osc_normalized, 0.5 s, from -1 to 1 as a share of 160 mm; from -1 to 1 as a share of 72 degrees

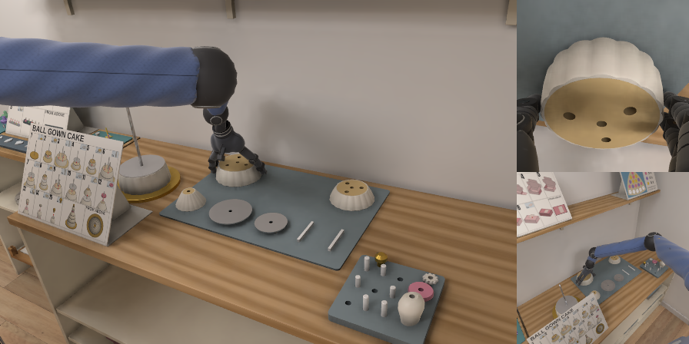R 964 -267 37, 38 8 -92, -21 98 0, 152, tips 0 -89 177, 15 88 178, -15 88 178. Base. Camera -150 -1113 788, 72 49 -49, 52 -85 -10

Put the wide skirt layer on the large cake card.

[0.000, 0.000, 0.000, 0.000, 0.000, 0.000, -0.33, 0.000, 0.167, 0.024, 0.000, -0.135, 0.023, 0.000, -0.141, 0.020, 0.000, 0.000, 0.000]
